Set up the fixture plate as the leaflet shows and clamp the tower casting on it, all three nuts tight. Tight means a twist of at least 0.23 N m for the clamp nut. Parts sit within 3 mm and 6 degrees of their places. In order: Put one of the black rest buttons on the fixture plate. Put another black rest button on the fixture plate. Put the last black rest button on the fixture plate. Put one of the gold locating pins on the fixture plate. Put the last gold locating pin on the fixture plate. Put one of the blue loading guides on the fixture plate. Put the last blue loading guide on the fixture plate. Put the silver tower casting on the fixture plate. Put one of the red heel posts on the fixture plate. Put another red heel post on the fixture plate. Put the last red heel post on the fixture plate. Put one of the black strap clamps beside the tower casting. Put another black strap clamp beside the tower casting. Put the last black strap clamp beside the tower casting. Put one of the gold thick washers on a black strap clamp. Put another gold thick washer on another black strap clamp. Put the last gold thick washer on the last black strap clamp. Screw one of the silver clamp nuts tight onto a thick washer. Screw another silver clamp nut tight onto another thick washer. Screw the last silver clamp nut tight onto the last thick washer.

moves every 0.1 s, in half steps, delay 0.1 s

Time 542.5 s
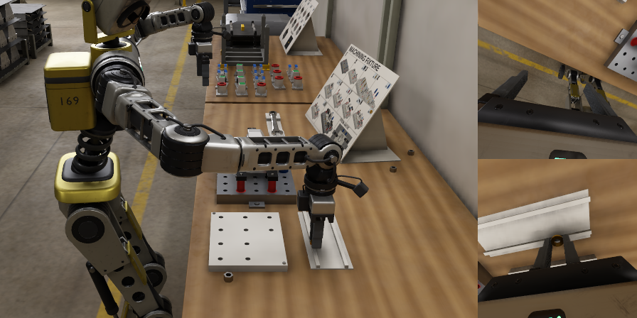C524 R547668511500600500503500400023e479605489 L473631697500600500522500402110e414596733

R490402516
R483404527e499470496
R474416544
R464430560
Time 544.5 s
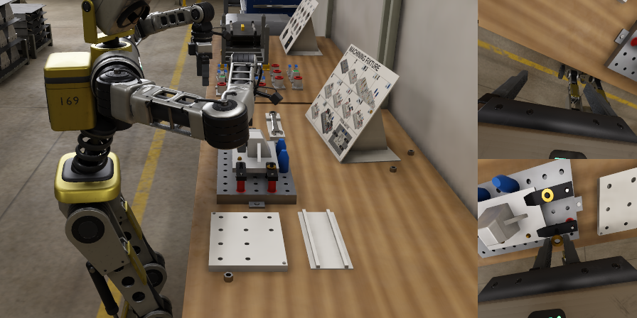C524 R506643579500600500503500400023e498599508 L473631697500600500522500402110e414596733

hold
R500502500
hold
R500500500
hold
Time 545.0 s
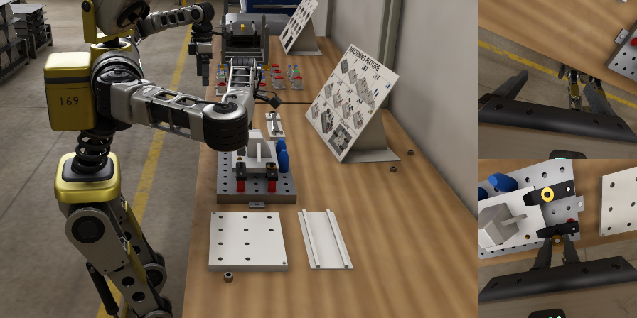C524 R506645579500600500503500400023e498600508 L473631697500600500522500402110e414596733

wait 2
R500506500
R500512500
R500516500
R500516500
R500516500
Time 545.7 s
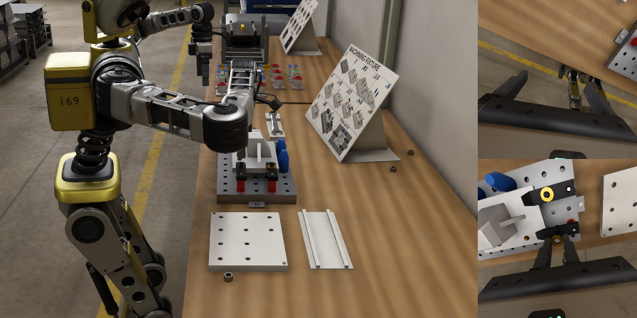C524 R506647579500600500503500400023e498601508 L473631697500600500522500402110e414596733

R500516500
R500516500
R500514500
R500512500
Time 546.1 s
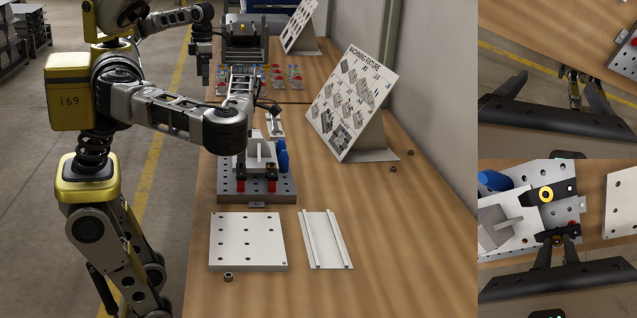C524 R506650579500600500503500400023e498602508 L473631697500600500522500402110e414596733

R500512500
R500514500
R500518500
R500514500
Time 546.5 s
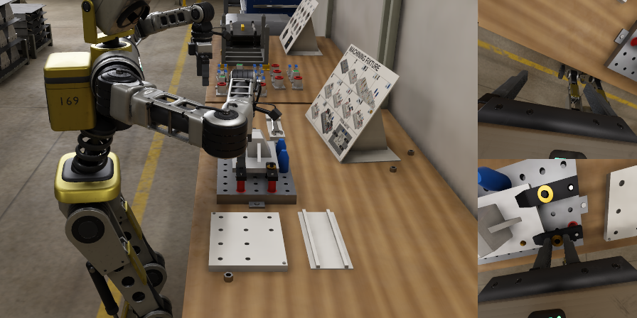C524 R506653579500600500503500400023e497604508 L473631697500600500522500402110e414596733

R500510500
hold
hold
hold
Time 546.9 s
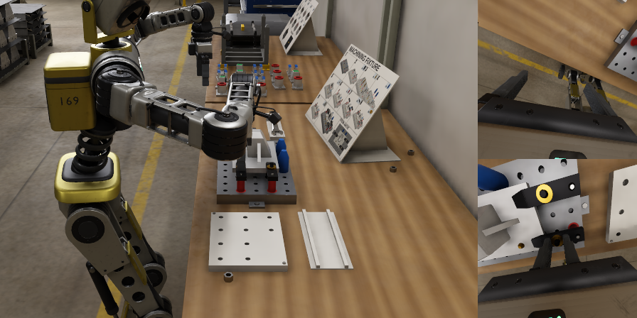C524 R506655579500600500503500400023e497605508 L473631697500600500522500402110e414596733

hold
R500502500500500500515
R500502500500500500509
hold
R500500500
hold
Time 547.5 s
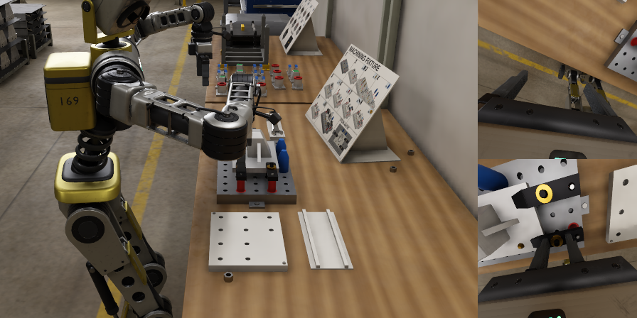C524 R506655579500600500503500400032e497605508 L473631697500600500522500402110e414596733

hold
R500484500
R499468496
R498460476500494500500
R497464448500486500500
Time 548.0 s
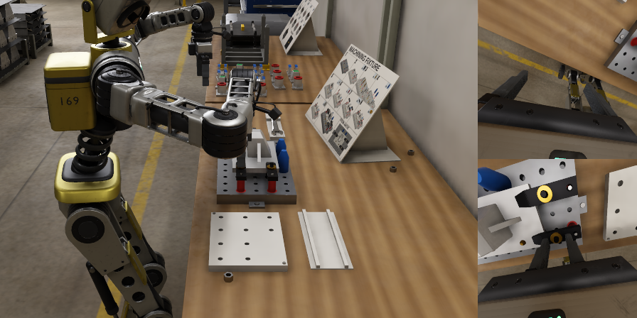C524 R506651578500600500503500400032e497603507 L473631697500600500522500402110e414596733

R496474421500478500500
R495486401500472500500
R493496393500470500500
R492500391500470500500
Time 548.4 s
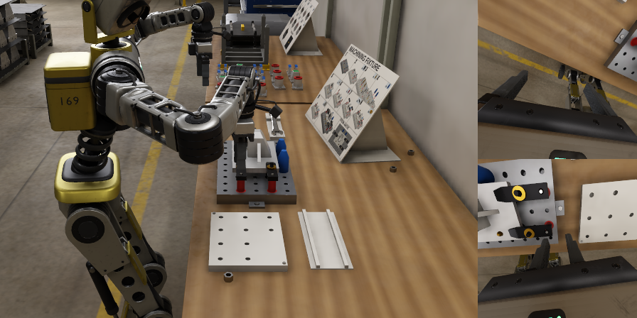C524 R505646561500600501520501402032e486600494 L473631697500600500522500402110e414596733

R493500393498470501500
R493500393497470500500
R495500391499470498500
R493500390500470500500
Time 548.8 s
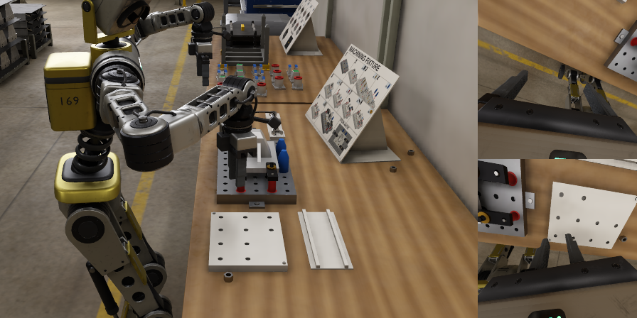C524 R503646537500600500541500409032e463598480 L473631697500600500522500402110e414596733

R492500391498470501500
R493500393497470500500e420496487
R493500393499470498500
R495502391500470500500
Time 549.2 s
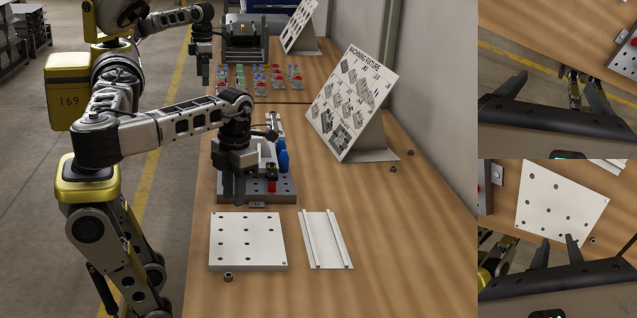C524 R502646514500600500560500420032e443595476 L473631697500600500522500402110e414596733

R493508393498470501500
R495516398498472501500
R495538411500476500500
R496560431499480498500
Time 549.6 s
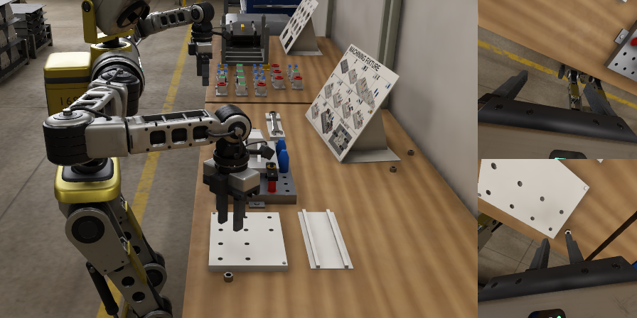C524 R501649492500600501575501434032e431594476 L473631697500600500522500402110e414596733

R497570458497488500500e494506499
R499566480497494500500
R502552493
R499536498
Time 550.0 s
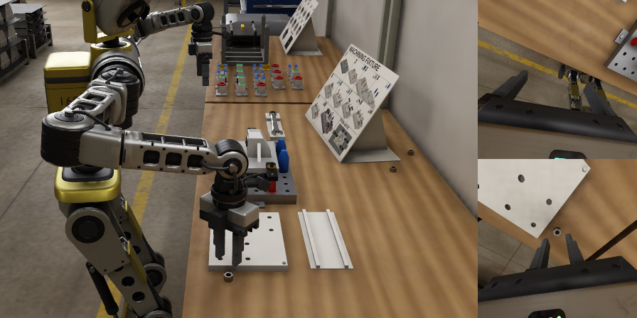C524 R500663483500600500580500440032e429595476 L473631697500600500522500402110e414596733

R498520501500500500500
R500510500
hold
R500502500
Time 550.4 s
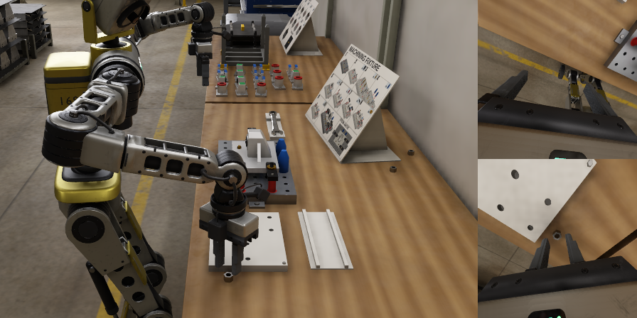C524 R500667483500600500580500440032e430594476 L473631697500600500522500402110e414596733

hold
hold
R501512502500502500500
R503524503500506500500
R501528502
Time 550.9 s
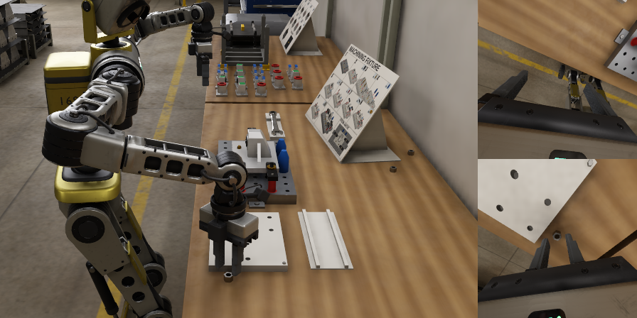C524 R500668484500600500580500440032e431594476 L473631697500600500522500402110e414596733

R500524500
R500514500
hold
R500500500
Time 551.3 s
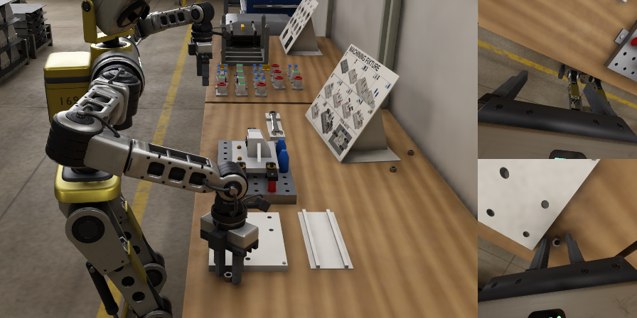C524 R500673484500600500579500438032e433594475 L473631697500600500522500402110e414596733

R500500500500500500468
hold
hold
hold
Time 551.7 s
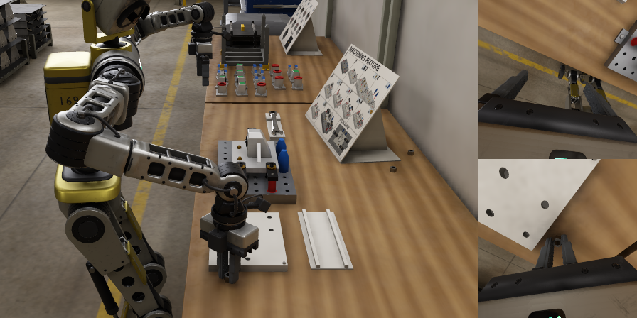C524 R500673484500600500579500438016e433594475 L473631697500600500522500402110e414596733

hold
hold
R500482500
R500460500
R499430506500496500500
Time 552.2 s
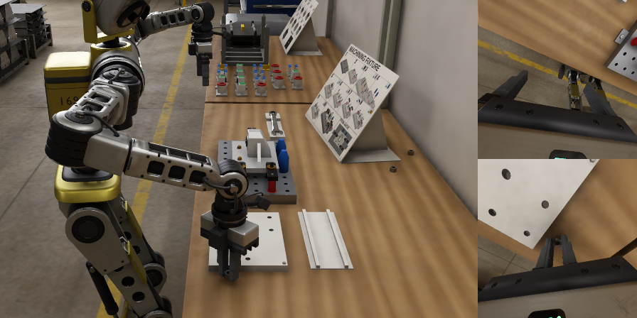C524 R500671484500600500579500438016e432594475 L473631697500600500522500402110e414596733

R500406510500490500500
R501394520500478500500e490508500
R502396534501466502500
R504410556500446500500
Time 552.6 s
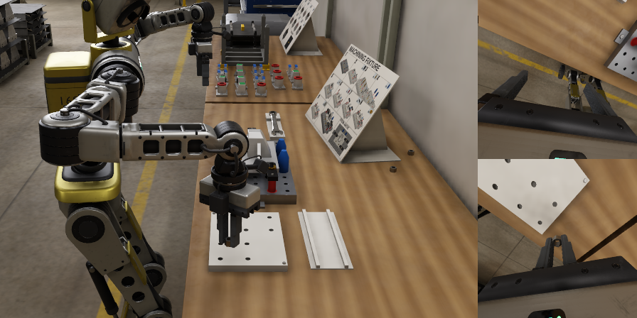C524 R500651487501600500585499448016e429594476 L473631697500600500522500402110e414596733

R505432576500426500500
R506460587500412500500
R507484592500406503500
R506498593500406503500
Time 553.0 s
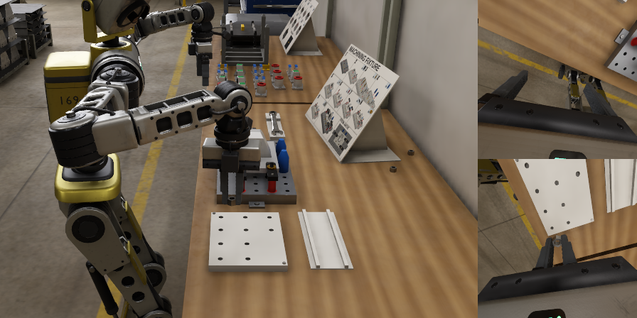C524 R501638503501600500600499501016e434595475 L473631697500600500522500402110e414596733

R505500596501408502500
R505500596503408500500
R506500593502406499500
R506500593502406499500
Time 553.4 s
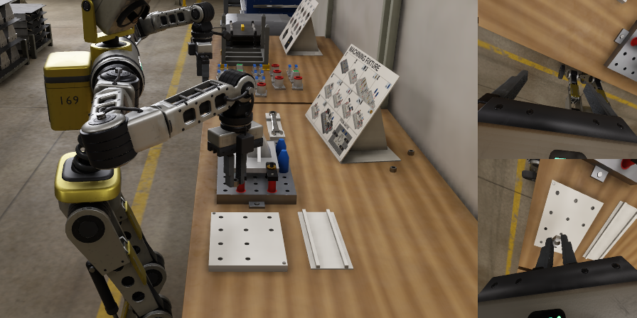C524 R503638523500600500576500565016e448595476 L473631697500600500522500402110e414596733

R506500593500406500500
R506500593500408500500
R506500593500408500500
R506500593501408502500e589502547 Le499500498
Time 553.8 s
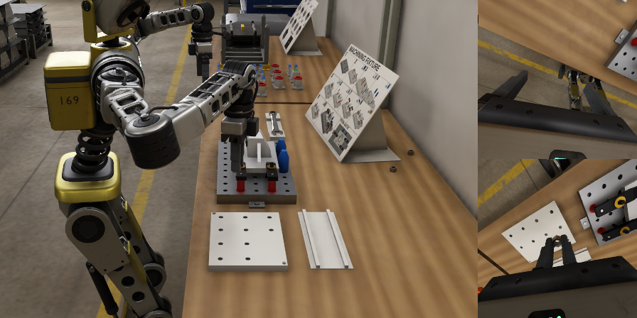C524 R504638543500600499517501599016e466597481 L473631697500600500522500402110e414596733

R506500593501406502500e587500554
R507500592502406499500e583500562
R507502592502408499500e579504570
R507508592500410500500e573506575
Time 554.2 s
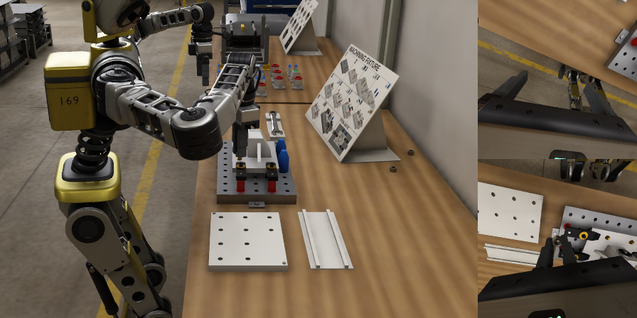C524 R505638563500600500449500586016e485598493 L473632697500600500522500402110e414596733

R505514586500416500500e563508575
R502524560503440500500
R501528530503470500500
R501524507500490500500
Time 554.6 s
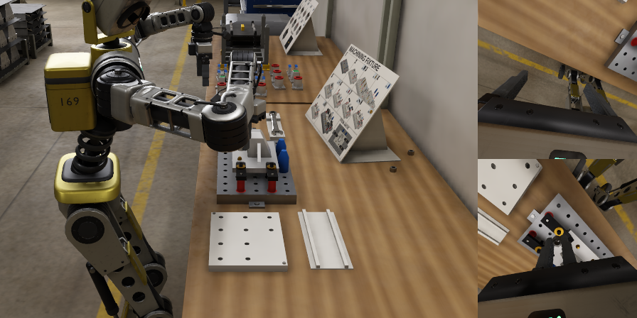C524 R506642579500600500413500549016e498600508 L473632697500600500522500402110e414597733

R500514500500498500500
hold
hold
R500500500
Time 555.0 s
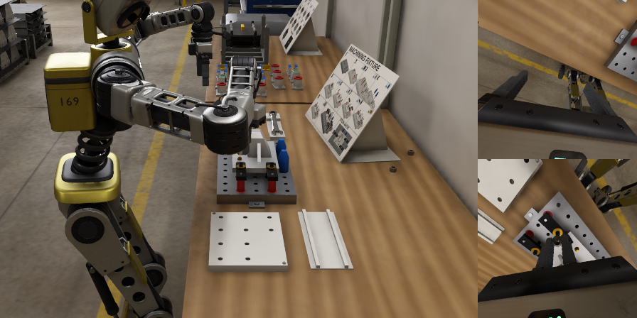C524 R506644579500600500412500547016e498601508 L473631697500600500522500402110e414597733

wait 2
R500508500
R500518500
R500524500
R500524500
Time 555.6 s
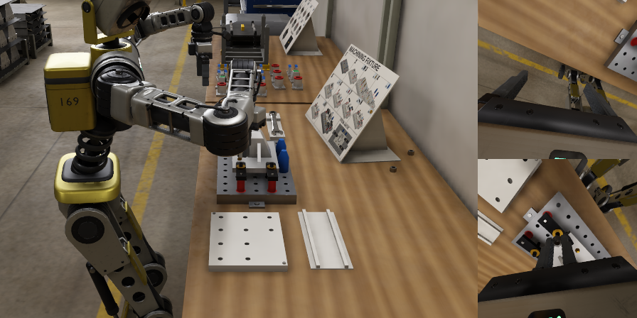C524 R506647579500600500412500547016e498602508 L473631697500600500522500402110e414597733

R501518502
R500512500
R500508500
R500508500
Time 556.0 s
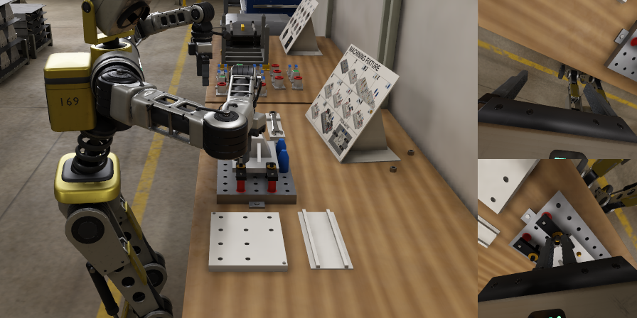C524 R506651579500600500412500547016e498604508 L473631697500600500522500402110e414597733

R500508500
R500508500
R502506499
R500504497
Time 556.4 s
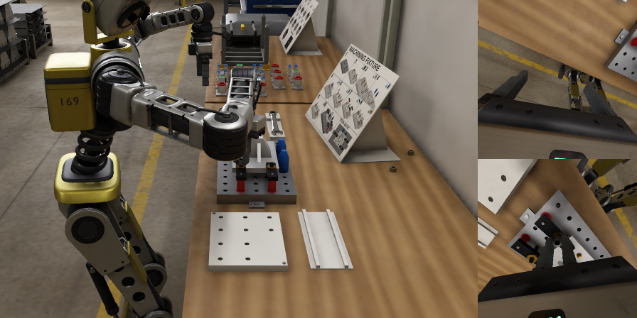C524 R506652580500600500412500547016e498605508 L473631697500600500522500402110e414597733

hold
hold
R500504497500546500500
R500504497500594500500
R500504497500616500500
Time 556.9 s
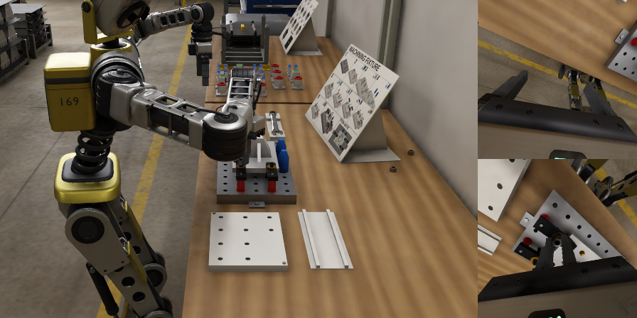C524 R506652580500600501425500566016e497605508 L473631697500600500522500402110e414597733

R500504497498618501500e500498500
R500504497498618501500
R500504497498616501500
R500504497500616500500
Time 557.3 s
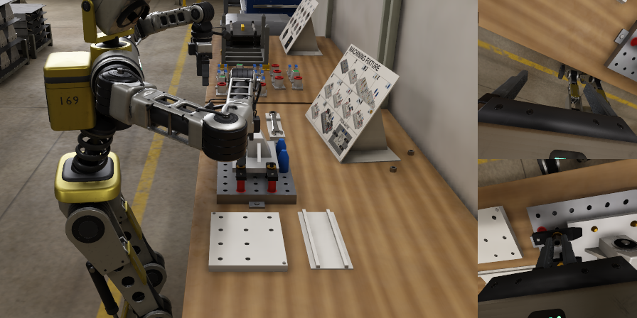C524 R506652579500600500500500600016e497605508 L473631697500600500522500402110e414596733

R500504497500618500500
R500504497498618501500e501498502
R502504499498618501500
R502504499500618500500
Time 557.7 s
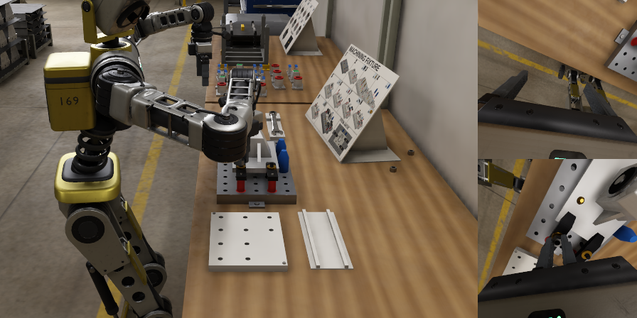C524 R506652579500600500575500566016e497606508 L473632697500600500522500402110e414596733

R502504499500618500500
R502504499500618500500
R502504499500618500500
R502502499500616500500e500498500
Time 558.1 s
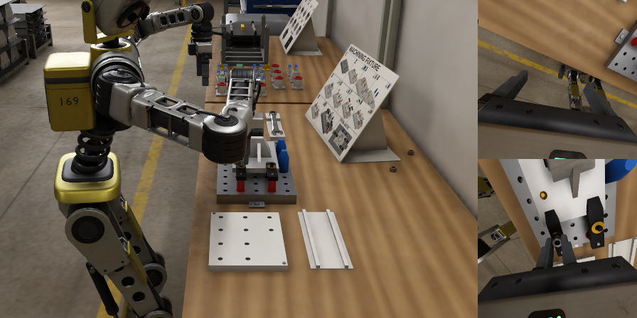C524 R506652579500600500599500486016e497606508 L473631697500600500522500402110e414596733

R502502499500616500500
R502502499500618500500
R502502499500618500500
R502502499500618500500
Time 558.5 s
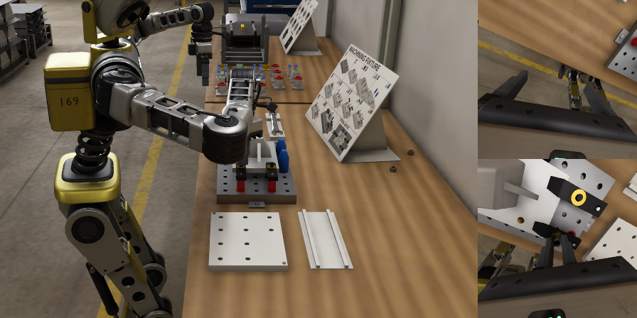C524 R506652579500600500555500416016e497607508 L473631697500600500522500402110e414596733

R502502499500618500500
R502502499500618500500e499500498
R502502499500618500500
R502502499500618500500
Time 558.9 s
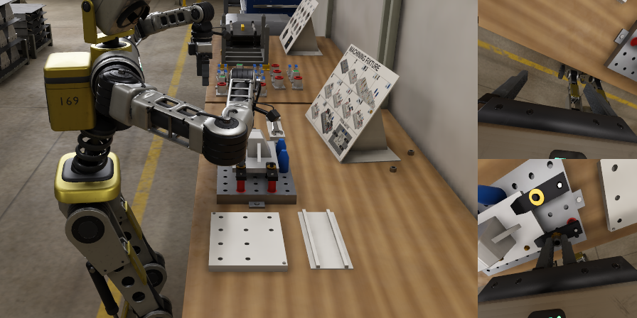C524 R506652579500600500473500404016e497608508 L473631697500600500522500402110e414596733

R502502499500616500500
R502502499500616500500
R502502499500610500500e500496500
R502502499500570500500
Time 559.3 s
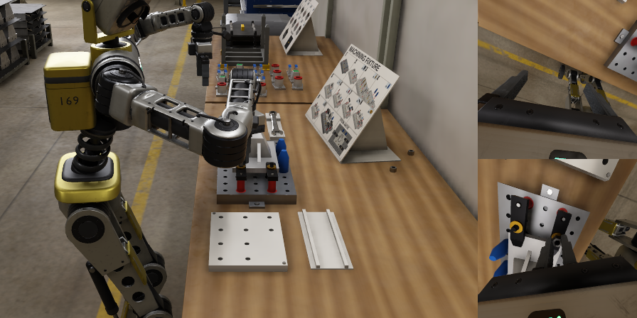C524 R506652580500600500410500457016e497609509 L473631697500600500522500402110e414596733

R502502499500526500500
hold
hold
R500502497500500500514
R500502497500500500510
